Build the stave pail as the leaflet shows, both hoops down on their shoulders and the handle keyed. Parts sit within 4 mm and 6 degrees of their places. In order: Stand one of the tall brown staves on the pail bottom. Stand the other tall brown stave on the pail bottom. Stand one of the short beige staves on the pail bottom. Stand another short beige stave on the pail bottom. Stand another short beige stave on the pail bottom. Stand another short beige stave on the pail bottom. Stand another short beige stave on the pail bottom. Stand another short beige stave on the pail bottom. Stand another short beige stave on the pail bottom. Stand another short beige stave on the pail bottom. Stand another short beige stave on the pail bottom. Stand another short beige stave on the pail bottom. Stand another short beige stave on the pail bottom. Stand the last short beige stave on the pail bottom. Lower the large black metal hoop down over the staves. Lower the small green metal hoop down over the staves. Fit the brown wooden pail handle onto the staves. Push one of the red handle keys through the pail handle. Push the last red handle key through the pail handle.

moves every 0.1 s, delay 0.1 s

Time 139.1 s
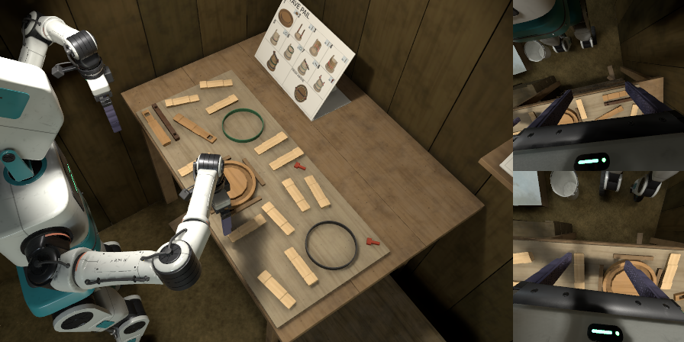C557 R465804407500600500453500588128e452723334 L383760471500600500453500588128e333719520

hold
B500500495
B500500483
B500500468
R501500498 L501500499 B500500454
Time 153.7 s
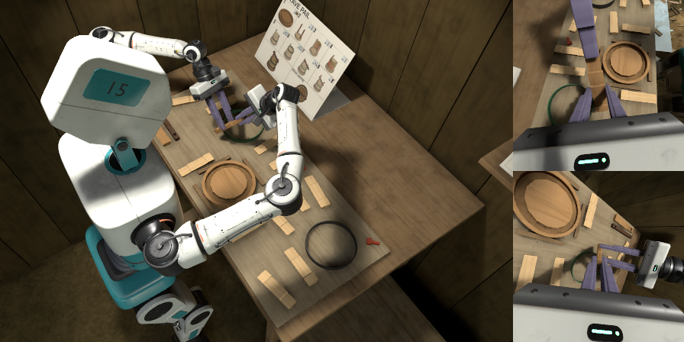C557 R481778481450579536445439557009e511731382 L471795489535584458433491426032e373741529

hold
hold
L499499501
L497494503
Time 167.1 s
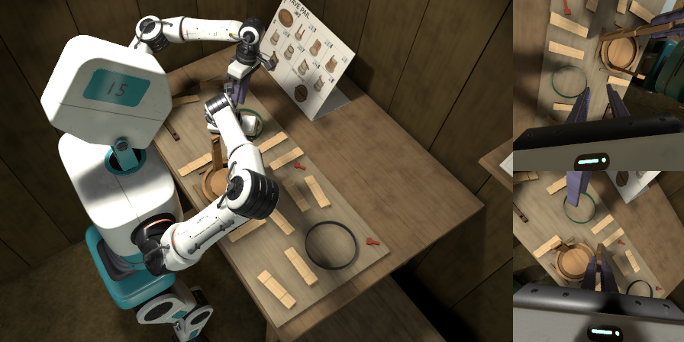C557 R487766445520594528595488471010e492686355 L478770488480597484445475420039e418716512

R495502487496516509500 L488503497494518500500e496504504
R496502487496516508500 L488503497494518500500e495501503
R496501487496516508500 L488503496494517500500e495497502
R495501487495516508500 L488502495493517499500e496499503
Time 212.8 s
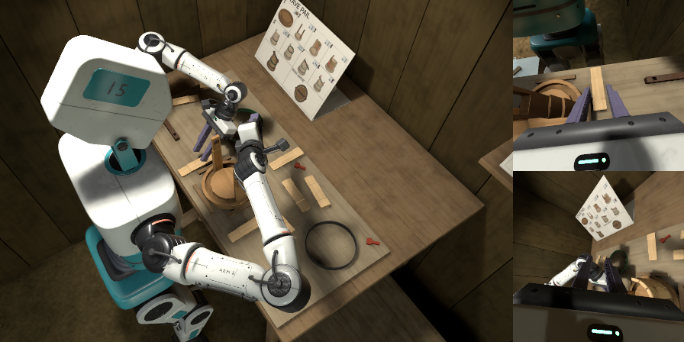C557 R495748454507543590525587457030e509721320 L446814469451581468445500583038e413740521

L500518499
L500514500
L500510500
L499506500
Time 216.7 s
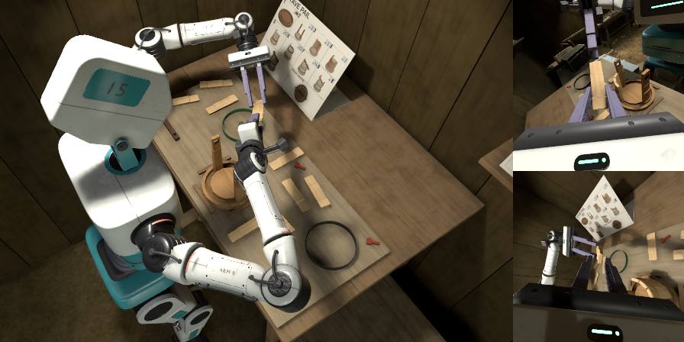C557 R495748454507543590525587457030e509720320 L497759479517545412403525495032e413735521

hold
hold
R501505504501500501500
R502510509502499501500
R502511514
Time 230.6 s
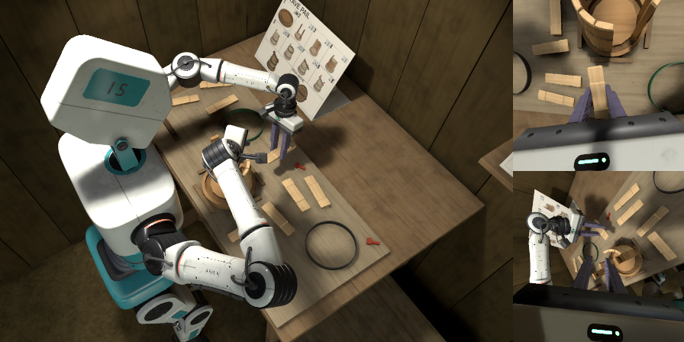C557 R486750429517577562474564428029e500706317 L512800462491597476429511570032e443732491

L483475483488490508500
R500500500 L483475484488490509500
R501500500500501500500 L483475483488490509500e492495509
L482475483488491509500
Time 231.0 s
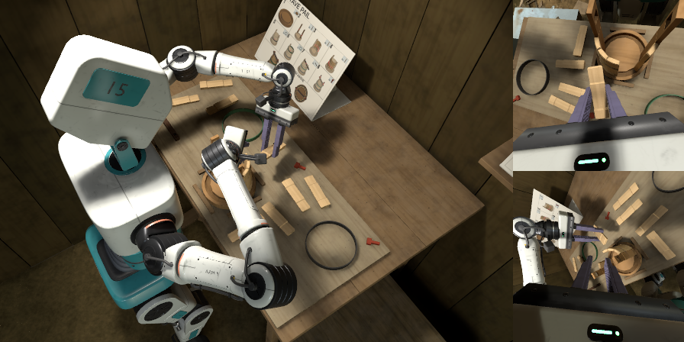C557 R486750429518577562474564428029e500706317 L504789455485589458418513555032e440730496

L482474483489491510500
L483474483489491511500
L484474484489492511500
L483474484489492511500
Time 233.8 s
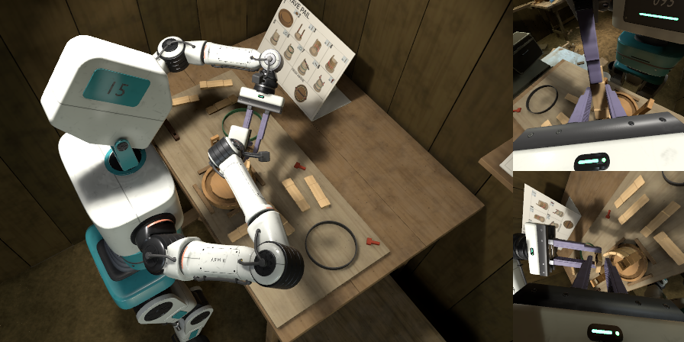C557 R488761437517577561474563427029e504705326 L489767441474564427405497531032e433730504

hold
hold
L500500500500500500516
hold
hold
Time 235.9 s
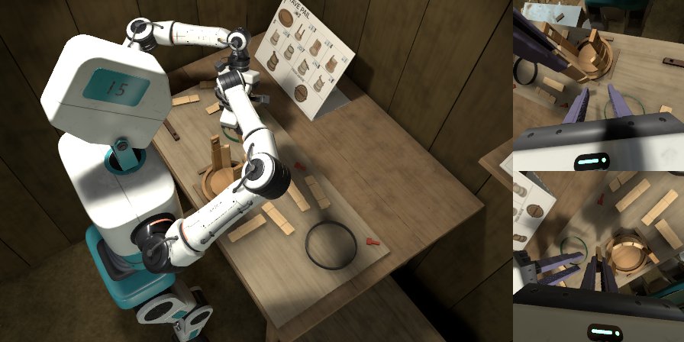C557 R483772465505598518469518407010e497703384 L479785487499593464418520554045e403727523

R494529514488500503500 L487522540513507491500
R493525500491500502500 L487522540514507491500
R494520488496500501500 L487521540514507492500
R495517483 L487521540514507492500e471505505
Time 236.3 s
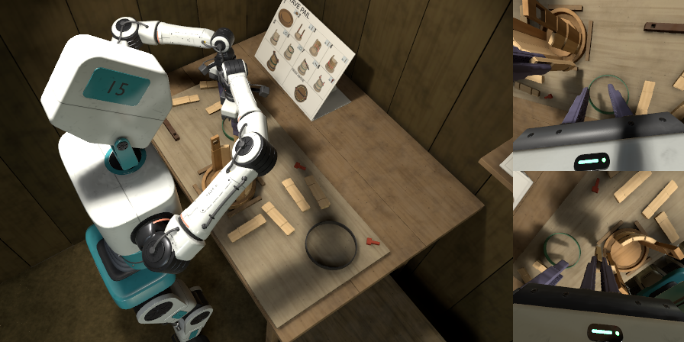C557 R480784470500600500468500405010e494710395 L473795505510598482428520567046e390731527

R497513485 L487521540515507493500
R497509488 L487520541515507493500
R497506493 L487521541515507494500
R499503496499500500500 L487520539515507494500
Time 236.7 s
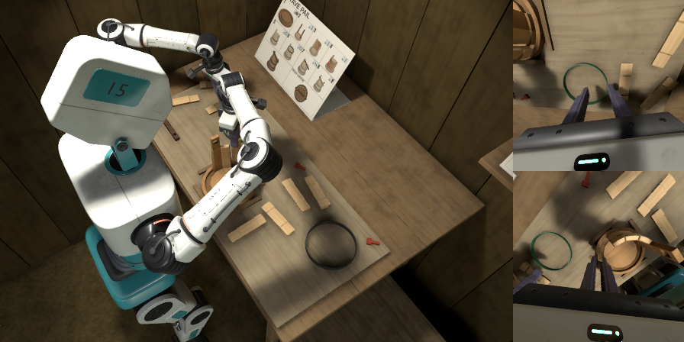C557 R478789463500600501468501405010e497710391 L468804523521598502438511578046e378734529

L489517533513506495500
L492512526510504497500
L495508516506502498500
L497504508503501499500
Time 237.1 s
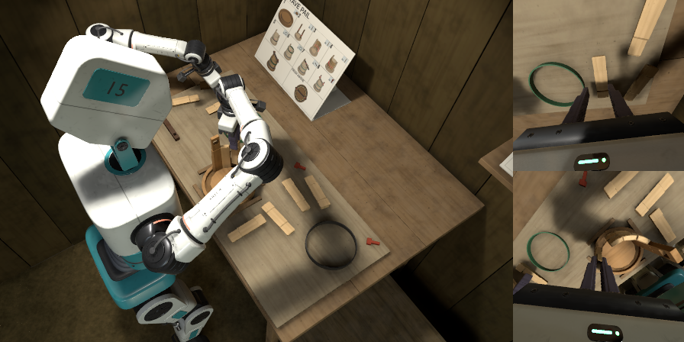C557 R478790463500600500468500405010e497710391 L464811537528594517445501584046e370738529

L499501503
hold
hold
L500500500
hold
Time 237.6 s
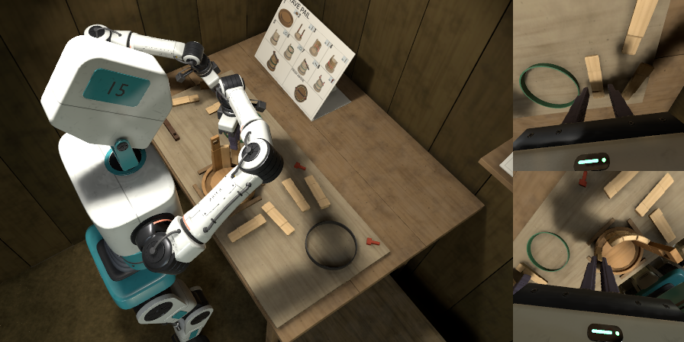C557 R478790463500600500468500405010e497710392 L463811538529594518446500584046e370738529

hold
R499503497500500501500 L501502499
R499506494 L503504499
R500507495 L503507499
R500506498 L502510499
R499505500 L501516499
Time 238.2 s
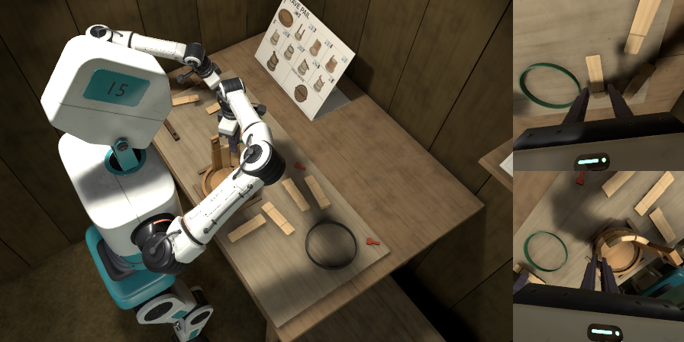C557 R477792461499600500468500405010e498710390 L464814538529594518446500584046e371739529

R500506500 L501519500e503503501
R500507500 L500516500e503500500
R500508500 L500510500500501500460
R500505500 L500504500500501500460
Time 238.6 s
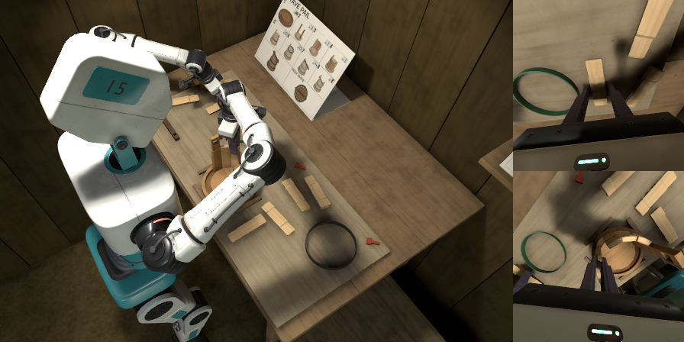C557 R477795461499600500468500405010e499712391 L464821537528594518446500584046e372740529

R500502500 L500500500500500499460
R500502500
L500500500500500500460
hold
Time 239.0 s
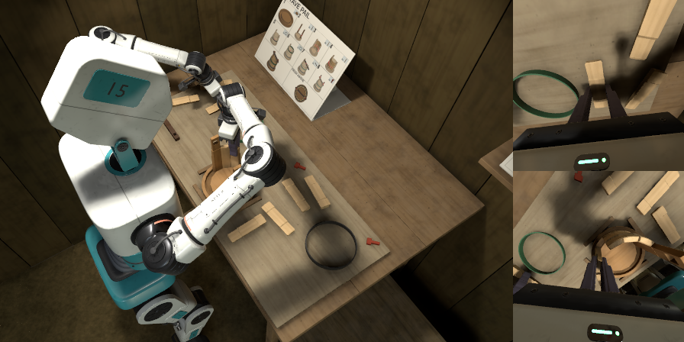C557 R477796461499600500468500405010e499712391 L465821537529594518447500584032e372740529

hold
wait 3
R500501500500500500515 L500495500
R500501500500500500513 L500490500
L500485500
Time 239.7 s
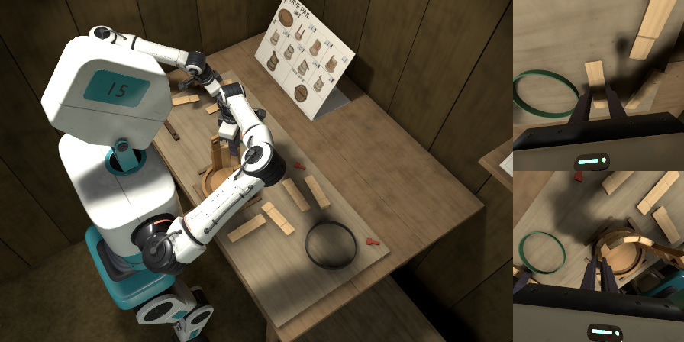C557 R477796461499600500468500405010e499712391 L465820537529594518447500585032e372739529

L501482499
L503479493496498501500
R500498500 L507477484491497502500
R500494500 L512477473488496503500
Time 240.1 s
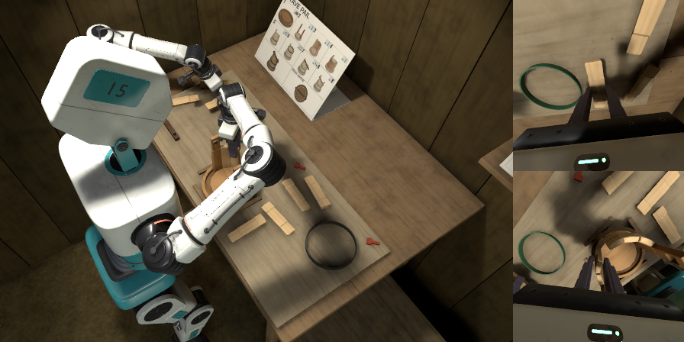C557 R477796461499600500468500405023e499712391 L465811535528595515445503583032e373737529

R500488500 L516476464486495503500
R500482500 L518476460485495504500
R501477500 L518476459484495504500
R503471498503500497500 L518476460484495504500e527487496
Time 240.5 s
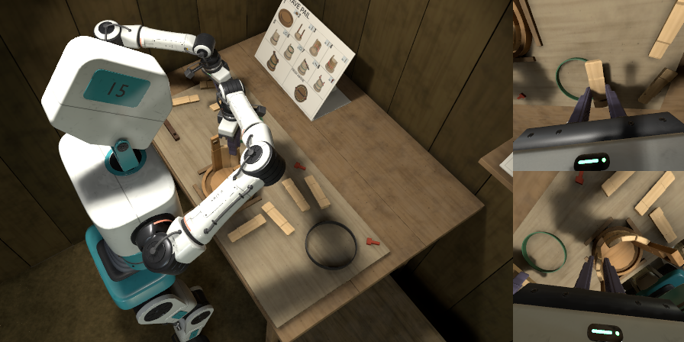C557 R477790461499600500468500405023e498709390 L472801519522597496438517577032e384733528

R506465495506500493506 L518475460485495505500e527488495
R509458490509500490500 L518474460486495505500e529491494
R512454486510500488500 L517475460485495506500
R513451485510499487500 L518475460485495506500
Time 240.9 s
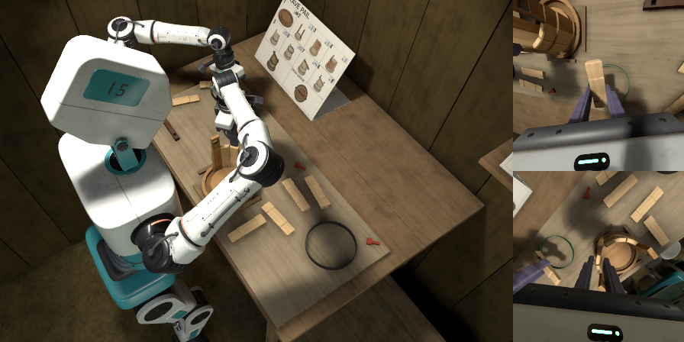C557 R481773458511599511469514406025e496697378 L480790501515596475430528566032e397728525

R512451485510499487500 L518475460486495506500
R513451485510500487500e488474463 L518474460486495507500
R513452485510500487500 L517474460486495507500
R510458487508499489500 L517474461486495508500
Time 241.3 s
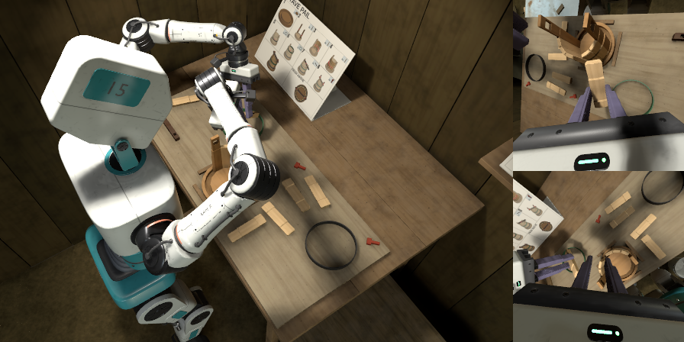C557 R486751451531591526475535410029e491686361 L488778483508589456422533553032e410726520

R508468490506499491500 L518474461486496508500
R506481494504500495500 L518474461486496508500
R503490497502501498500 L517475463487496508500e528496481
R501496499500500499500 L515478468489497508500
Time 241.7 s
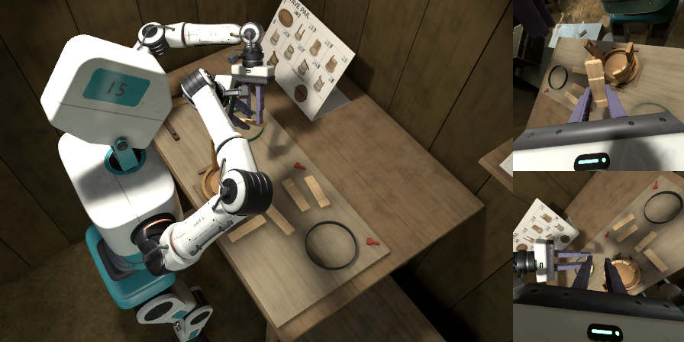C557 R489739447540585534480545413029e489683354 L495766466500579438415532541032e423725512

L511482475492498506500
L507490485495499503500
L504495493497499501500
hold
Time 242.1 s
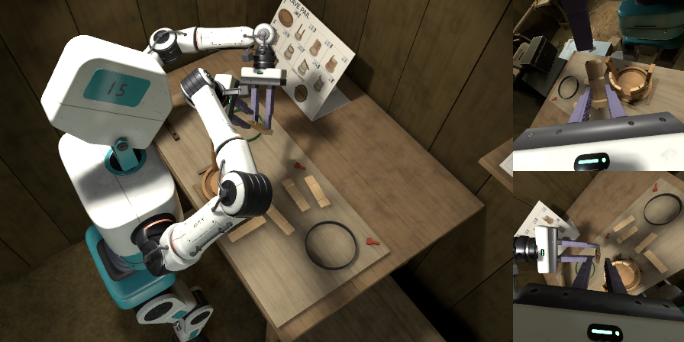C557 R489739447541585534480545413029e489683354 L499760456495572430411529536032e429725507

hold
L500500500
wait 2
R503507504
R507515507
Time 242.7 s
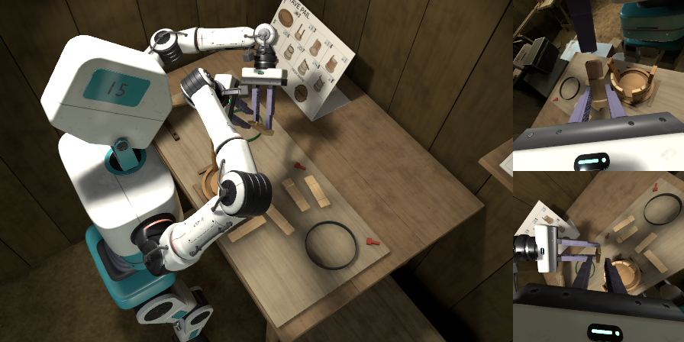C557 R489739447541585534480545413029e489684355 L499760456496571430411529535032e429725507

R509521509
R510522509
R508519508500500499500
R506513506
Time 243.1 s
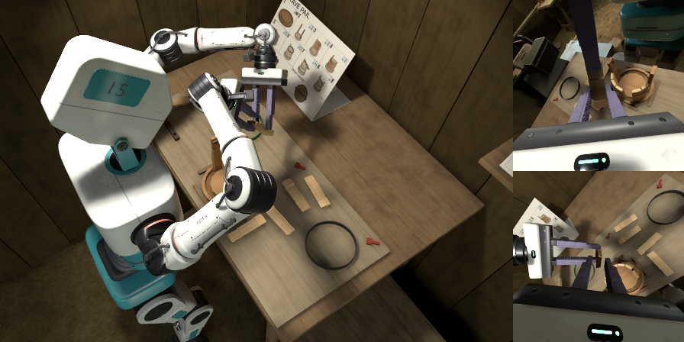C557 R493748451541585534480545413029e492686358 L499760456496571430411529535032e429725507

hold
R501501500
R500500500500500500470
R500500500
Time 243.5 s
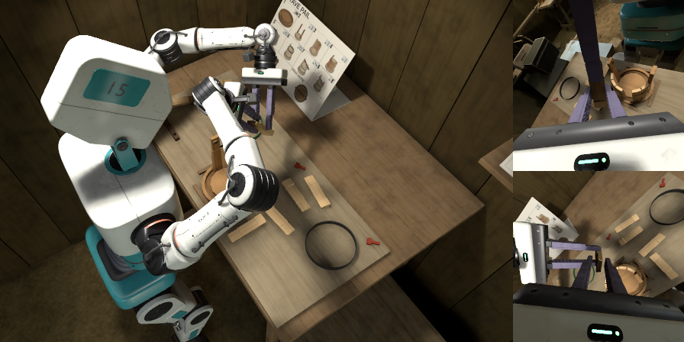C557 R495750452542584534481545413029e492687359 L499760456496571430411529535032e429725507

hold
hold
hold
hold
L500500499500500500516
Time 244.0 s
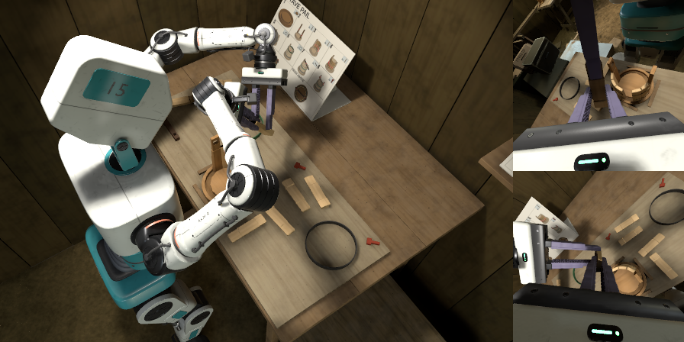C557 R494750452542584534480544413010e492687359 L499760456496571430411529535032e429725507

hold
hold
hold
hold
hold
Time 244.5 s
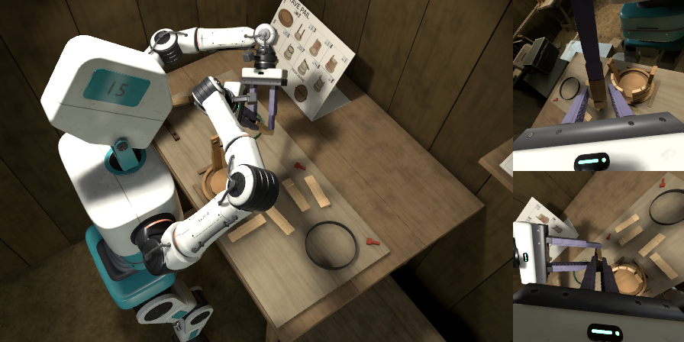C557 R495750452542584534481545413010e492687359 L499760456496571430411529535048e429725507

L500499502
L500495506
L500490511500499501500
L497489516502497504500
R500501500500501501500 L493493520504493506500
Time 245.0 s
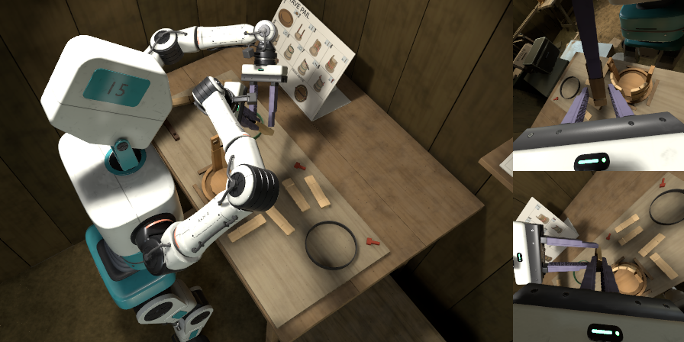C557 R495750452542584534481545413010e492687359 L499757459496571430410528534048e429724507

R499505502499503504500 L486503521505490509500
R498511505497506508500 L481512521506488511503
R499520509496508511500 L480516521506487511500
R499527512495510513500 L479516521506487511500
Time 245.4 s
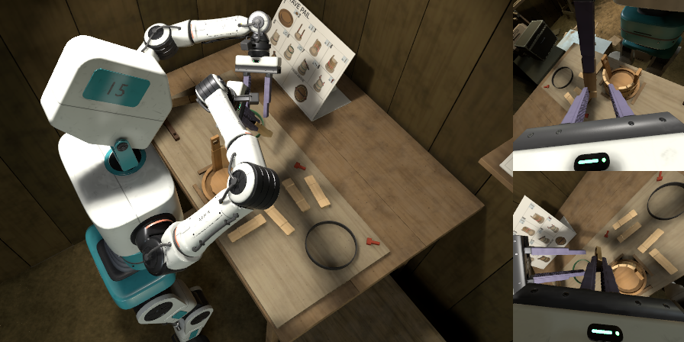C557 R494754454536589529471540413010e494689365 L493759469496577436403512520048e421722513

R498529513495511513500 L479516520506487511500e477494512
R497528514495511513500 L479515520507486511495
R498528513494511513500 L479515520507486510500
R498528513494511512500 L480516520506486509500
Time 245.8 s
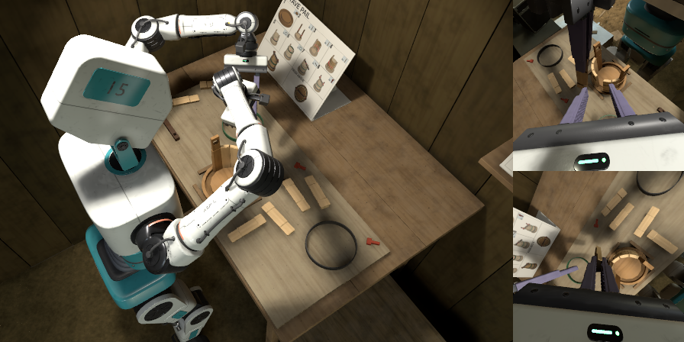C557 R493766460520597516450524417010e496697377 L484766478496582443400495499051e410720518

R498528514494511511500 L480516520506486509505
R497528512493511511500 L479515520506486510500
R493526505494509509500 L479515520506485509500
R490523497495507506500 L479515520507485508500
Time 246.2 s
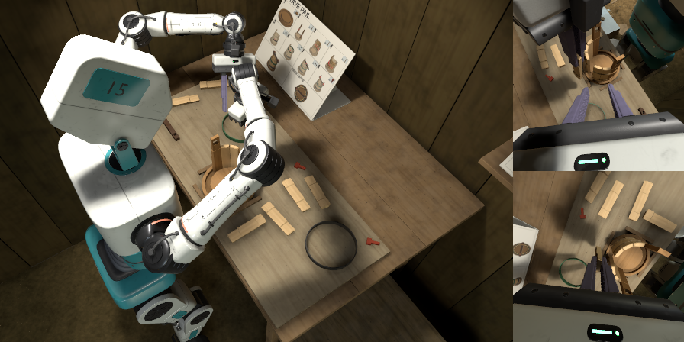C557 R492779465504600503434505425010e497707389 L475773487497587450404483476046e400721522

R487520490497504503500 L479515520507485508500
R487516487 L479515520506485508500e480498504
R490513488 L480515520506484508500e479497503
R491510491 L479515520506484507500e479499503
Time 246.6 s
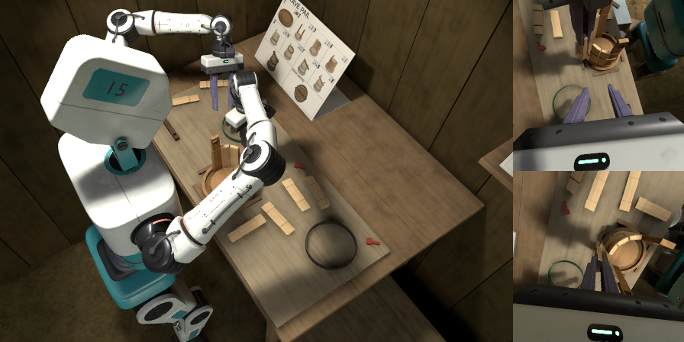C557 R487787461500600500430500429010e499708387 L466780496498591458416476452046e391720524

R494506494 L479515520506485506500
R498502497 L479515521506484506500
L480515520506484506500
L480516520507484506500
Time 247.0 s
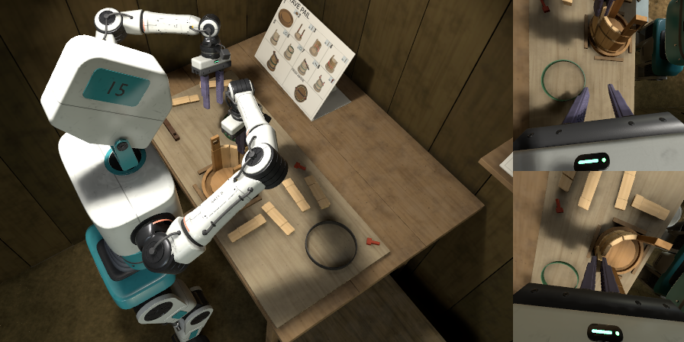C557 R485790458500600500430500429010e499708386 L456787505499594466433474430046e381721526

L479515521507484506500
R499500500 L479515520506483505500
L479515520506483504500
L479515521506484504500
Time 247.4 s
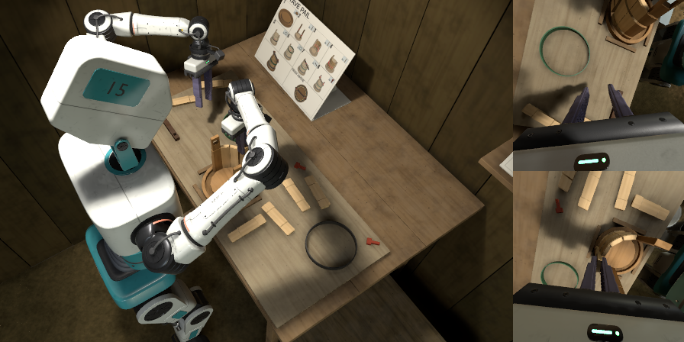C557 R484790458500600500430500429010e499708387 L447794514499597475456477413046e372724527

L479515521506484504500
L479515520506483504500e481513500
L480515520506483503500e480518500
L479515520506483503500e480517499
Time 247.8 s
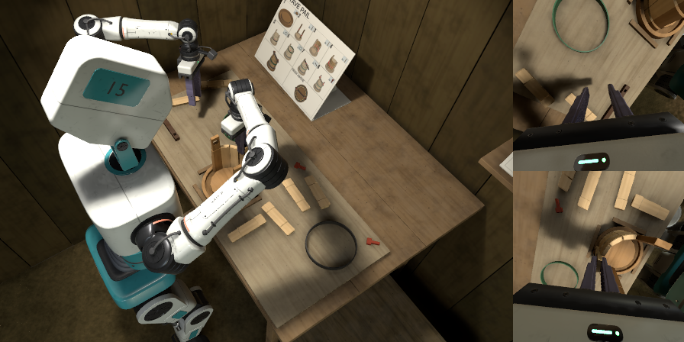C557 R484790458500600500430500429010e499708387 L438800524499599484481484403046e363731527

L479515520506483502500
L479515520506483502500
L480515521506483502500
L480514520506483501500
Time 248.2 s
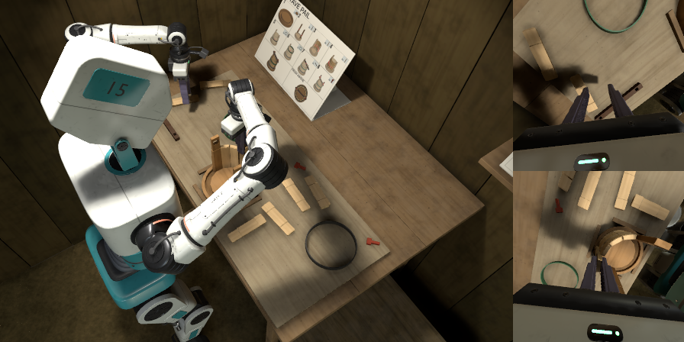C557 R484790458500600500430500429010e499708387 L429807533500600492507492401046e354736526

L483512517505485500500
L487509513504489500500
L492506508503493501500
L496503504
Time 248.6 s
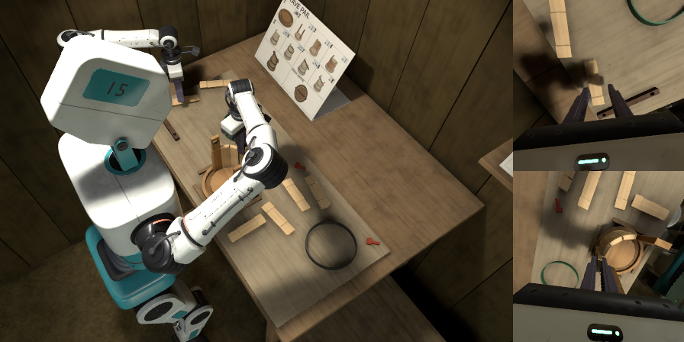C557 R484790458500600500430500429010e499708387 L422812540500600499527499404046e349740524

L498501501501499500500
hold
R500500500 L500500500500500500500
hold
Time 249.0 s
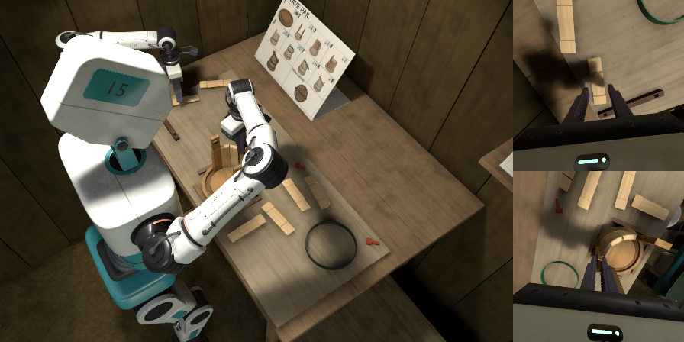C557 R484790458500600500430500429010e499708387 L421812540500600500529500404046e348740524

hold
hold
R499503498501500501500 L500507501500501500500
R498505496 L501514501
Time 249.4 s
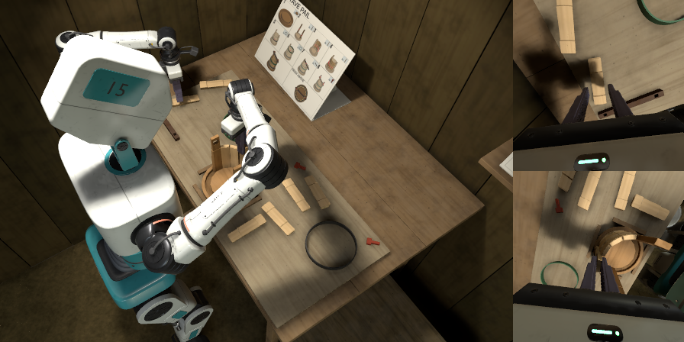C557 R484790458500600500430500429010e500708386 L422813540500600500529500404046e348740524

R498506496500500501500 L501517501500501500500
R499505498 L500518500
R500506499 L499515500
R500506500 L500510500500500500460
